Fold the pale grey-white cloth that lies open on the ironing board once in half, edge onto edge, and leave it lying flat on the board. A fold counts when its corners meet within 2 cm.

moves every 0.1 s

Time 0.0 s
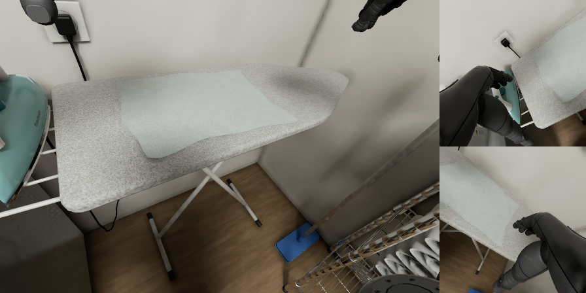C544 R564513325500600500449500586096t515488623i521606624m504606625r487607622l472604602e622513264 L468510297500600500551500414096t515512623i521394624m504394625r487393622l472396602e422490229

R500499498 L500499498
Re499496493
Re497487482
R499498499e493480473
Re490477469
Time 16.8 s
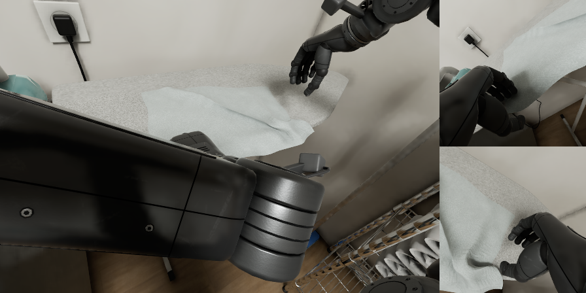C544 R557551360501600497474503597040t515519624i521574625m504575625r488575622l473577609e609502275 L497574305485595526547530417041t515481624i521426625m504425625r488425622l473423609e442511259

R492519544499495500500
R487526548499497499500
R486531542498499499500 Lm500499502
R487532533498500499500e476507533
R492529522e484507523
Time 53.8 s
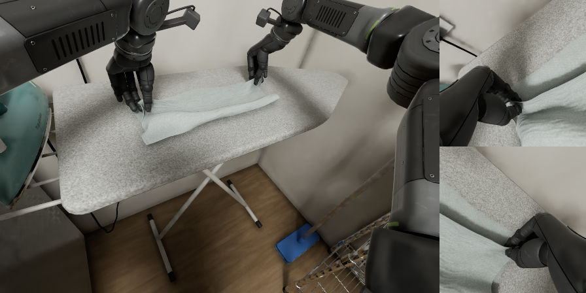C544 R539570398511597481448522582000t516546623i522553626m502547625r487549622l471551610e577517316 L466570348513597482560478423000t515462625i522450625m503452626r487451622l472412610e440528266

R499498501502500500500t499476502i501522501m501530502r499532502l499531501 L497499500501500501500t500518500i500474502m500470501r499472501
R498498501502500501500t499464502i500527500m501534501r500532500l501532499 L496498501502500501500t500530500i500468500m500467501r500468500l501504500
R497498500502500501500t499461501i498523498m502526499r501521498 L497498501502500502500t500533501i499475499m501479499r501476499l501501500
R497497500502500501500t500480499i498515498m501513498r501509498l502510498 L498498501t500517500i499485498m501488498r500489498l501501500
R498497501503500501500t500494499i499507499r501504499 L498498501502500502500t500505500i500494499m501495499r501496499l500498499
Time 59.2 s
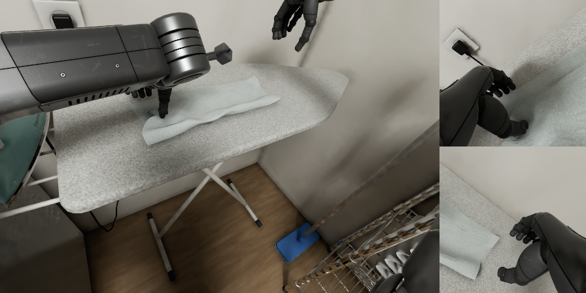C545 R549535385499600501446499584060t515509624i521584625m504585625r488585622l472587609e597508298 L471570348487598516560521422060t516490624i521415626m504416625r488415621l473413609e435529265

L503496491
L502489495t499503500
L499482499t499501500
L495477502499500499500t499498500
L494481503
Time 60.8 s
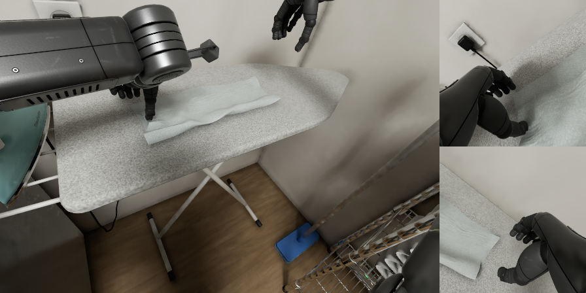C544 R549535385499600501446499584060t515509624i521584625m504585625r488585622l472587609e597508298 L465569345488598515560519422061t515491624i521415626m504416625r488415621l473413609e428528262

L492501507
L491499508
L492499507
L494499504
hold
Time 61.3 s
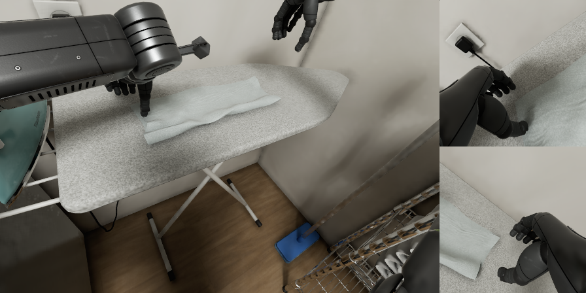C545 R549535385499600501446499584060t515509624i521584625m504585625r488585622l472587609e597508298 L461569349488598515560519422061t515491624i521415626m504416625r488415621l473413609e429530263

L499499499
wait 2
L499499500
L498499501
L496500504
L493499506
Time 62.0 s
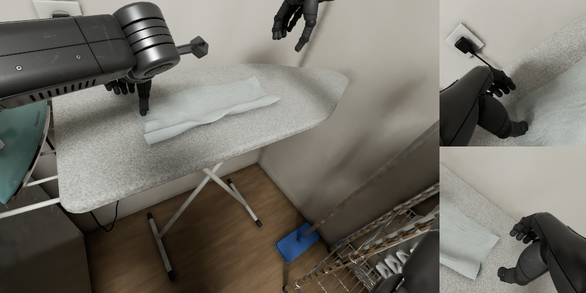C544 R549535385499600501446499584060t515509624i521584625m504585625r488585622l472587609e597508298 L461569350488598515560519422061t515491624i521415626m504416625r488415621l473413609e429530263

L491499508
L491499508t500499500
L492499508
L494499506
L496499503
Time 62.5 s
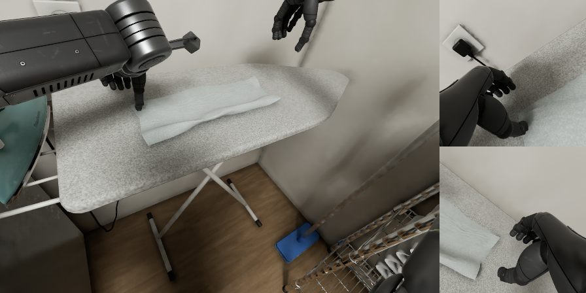C545 R549535385499600501446499584060t515509624i521584625m504585625r488585622l472587609e597508298 L457570355488598515560519422061t515491624i521415626m504416625r488415621l473413609e430532264

hold
hold
hold
hold
R489499496501501501500 L499496499t500498500
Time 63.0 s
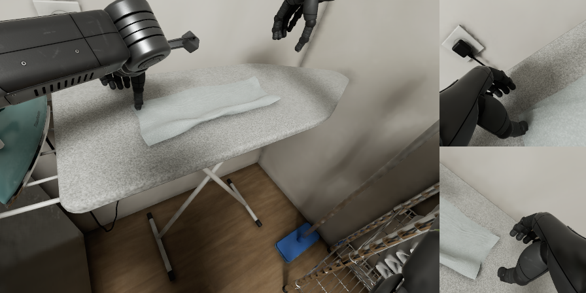C545 R548535385499600501446498584060t515509624i521584625m504585625r488585622l472587609e597508298 L456570355488598515560519422061t515491624i521415626m504416625r488415621l473413609e430532264

R478501494502501501500 L499492499
R468504492503500501500 L499485498
R464507492503500502500 L500477496t500501500e505488498
R460511491503500502500 L500465492501500500500e503482495
R458514491504500503500 L500456486502500501500e501477493
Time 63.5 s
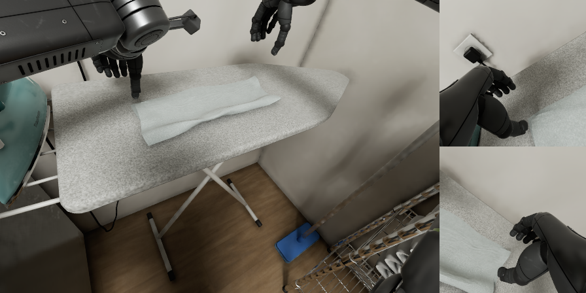C545 R532539382496600506447493584060t515509624i521584625m504585625r488585622l472587609e595506298 L456559354488598516560520422060t515490624i521415626m504416625r488415621l473413609e430527262

R456518490504500502500 L500451479e497473488
R454520490504500503500 L501452473502500502500
R454522490504500503500 L503454466502500502500
R455524490504500503500 L506460461502500502500
R459524491504500502500e479496509 L507467460
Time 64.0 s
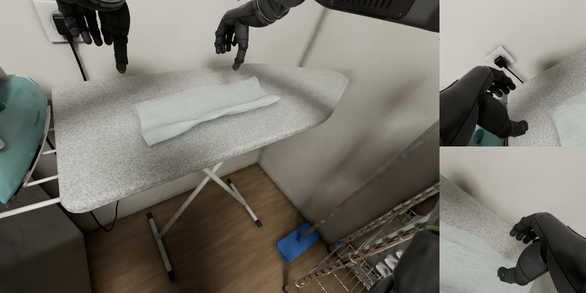C544 R510550379492599512447486584060t515509624i521585625m504585625r488585622l472587609e587502300 L458538340485597519559525423060t515491624i521415626m504416625r488415621l473413609e426515255

R461523491503500502500e482503513 L509473461
R466522492503499502500e487510516 L509481466
R471521494503499502500e489513517 L510487472
R482525496e492511513 L505493483
R492530498e495510510 L502497492
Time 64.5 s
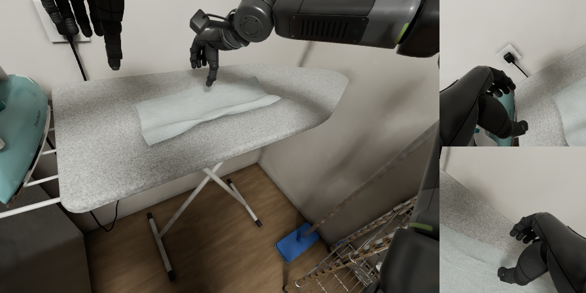C544 R497562377490598516447481583060t515509624i521585625m504585625r488585622l472587609e581505306 L462531327485597519559525423060t515491624i521415626m504416625r488415621l473413609e423508250

R498526498e498510508
R500519499e501511508
R499509500e501510507
R498504501e499508507 L500498498
R496501504e495506506
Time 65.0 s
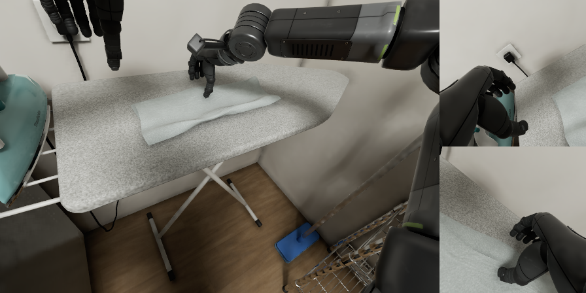C544 R496569377490598516447481583060t515509624i521585625m504585625r488585622l472587609e581509309 L462531327485597519559524423060t515491624i521415626m504416625r488415621l473413609e423508249

R494500506
R492499508
R492498509
R492498508
R493498507e493506507
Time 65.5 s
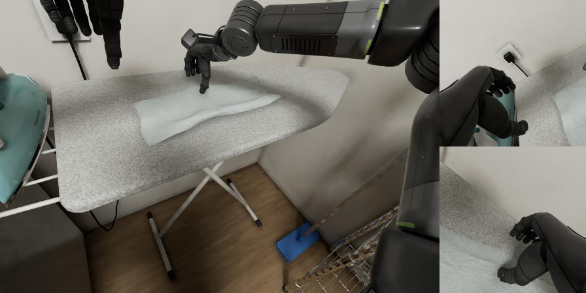C545 R493569382490598516447481583061t515509624i521585625m504585625r488585622l472587609e577509311 L462531327485597519559524423060t515491624i521415626m504416625r488415621l473413609e423508249

Re496507506
hold
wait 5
R500499499
hold
hold
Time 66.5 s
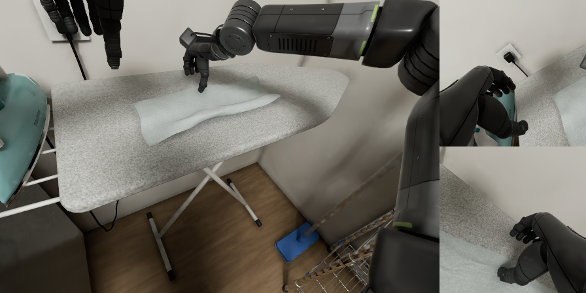C545 R492569383490598516447481583060t515509624i521585625m504585625r488585622l472587609e576511313 L462531327485597519559524423060t515491624i521415626m504416625r488415621l473413609e424508249

R500500499
R499500500
R498500502
R496500504
R495500505
R495499505t499502501e495507506
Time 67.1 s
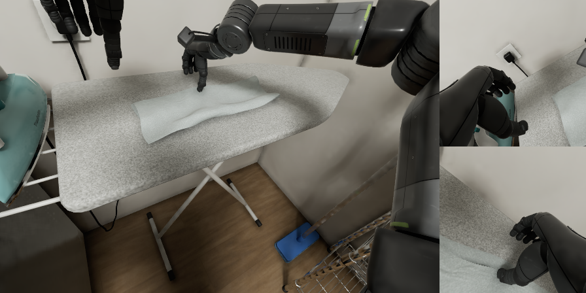C545 R491569385490598516447481583062t515507624i521585625m504585625r488585622l472587609e574511314 L462531327485597519559524423060t515491624i521415626m504416625r488415621l473413609e423508249

R496496503t499503501e498508506
R498491502e501507504
R499482500t500504500
R502474497t500501499
R506468496500500500500t501500499
